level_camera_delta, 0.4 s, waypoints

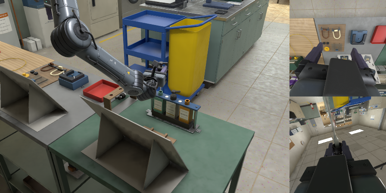R 70 516 1069, 35 -1 94, -94 0 35, 29. L -561 424 1589, 0 100 0, 69 0 -73, 94. Base. Camera 782, -1 53 85, 100 1 0

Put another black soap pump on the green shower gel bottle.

R500557500500500500472 L500500500 B500500500
